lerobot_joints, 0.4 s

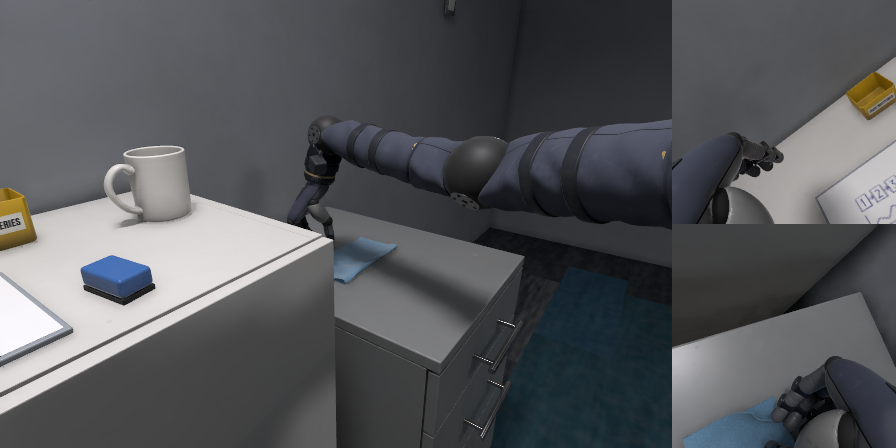R joints 71 30 -41 32 56 -86 -41, 660 -416 46, -35 -23 -91, 76 50 -42, 16, tips 15 31 124, 21 62 126, 4 62 125, -13 63 122, -28 65 110. L joints 117 42 -73 81 81 -99 38, 580 246 446, 0 0 -100, -100 0 0, 96, tips 15 12 123, 21 -106 124, 4 -106 125, -13 -107 122, -28 -104 102. Torso joints 431. Camera 180 142 388, 58 -73 -37, -79 -62 -1
{"right_j1.pos": 71.4, "right_j2.pos": 30.2, "right_j3.pos": -40.5, "right_j4.pos": 31.6, "right_j5.pos": 55.9, "right_j6.pos": -85.7, "right_j7.pos": -40.8, "right_grip.pos": 16, "right_thumb_x.pos": 15.1, "right_thumb_y.pos": 31.4, "right_thumb_z.pos": 124.3, "right_index_x.pos": 20.6, "right_index_y.pos": 62.1, "right_index_z.pos": 125.8, "right_middle_x.pos": 4.4, "right_middle_y.pos": 62.3, "right_middle_z.pos": 125.2, "right_ring_x.pos": -12.7, "right_ring_y.pos": 63.0, "right_ring_z.pos": 121.9, "right_little_x.pos": -27.8, "right_little_y.pos": 64.6, "right_little_z.pos": 109.7, "left_j1.pos": 116.8, "left_j2.pos": 42.1, "left_j3.pos": -73.1, "left_j4.pos": 81.4, "left_j5.pos": 80.9, "left_j6.pos": -98.8, "left_j7.pos": 37.6, "left_grip.pos": 100, "left_thumb_x.pos": 15.1, "left_thumb_y.pos": 12.0, "left_thumb_z.pos": 123.1, "left_index_x.pos": 21.1, "left_index_y.pos": -105.7, "left_index_z.pos": 124.2, "left_middle_x.pos": 4.0, "left_middle_y.pos": -106.2, "left_middle_z.pos": 125.3, "left_ring_x.pos": -12.5, "left_ring_y.pos": -106.9, "left_ring_z.pos": 121.5, "left_little_x.pos": -28.1, "left_little_y.pos": -104.4, "left_little_z.pos": 102.2, "t1.pos": 431.4}

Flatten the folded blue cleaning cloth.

{"right_j1.pos": 62.1, "right_j2.pos": 40.4, "right_j3.pos": -35.4, "right_j4.pos": 51.0, "right_j5.pos": 65.1, "right_j6.pos": -82.6, "right_j7.pos": -36.8, "right_grip.pos": 6, "right_thumb_x.pos": 15.6, "right_thumb_y.pos": 39.3, "right_thumb_z.pos": 122.3, "right_index_x.pos": 20.6, "right_index_y.pos": 56.9, "right_index_z.pos": 124.1, "right_middle_x.pos": 4.3, "right_middle_y.pos": 60.5, "right_middle_z.pos": 124.3, "right_ring_x.pos": -12.7, "right_ring_y.pos": 58.4, "right_ring_z.pos": 121.9, "right_little_x.pos": -27.9, "right_little_y.pos": 60.0, "right_little_z.pos": 109.7, "left_j1.pos": 116.8, "left_j2.pos": 42.1, "left_j3.pos": -73.1, "left_j4.pos": 81.4, "left_j5.pos": 80.9, "left_j6.pos": -98.8, "left_j7.pos": 37.5, "left_grip.pos": 100, "left_thumb_x.pos": 15.1, "left_thumb_y.pos": 12.0, "left_thumb_z.pos": 123.1, "left_index_x.pos": 21.1, "left_index_y.pos": -105.7, "left_index_z.pos": 124.2, "left_middle_x.pos": 4.0, "left_middle_y.pos": -106.2, "left_middle_z.pos": 125.3, "left_ring_x.pos": -12.5, "left_ring_y.pos": -106.9, "left_ring_z.pos": 121.5, "left_little_x.pos": -28.1, "left_little_y.pos": -104.4, "left_little_z.pos": 102.2, "t1.pos": 431.2}
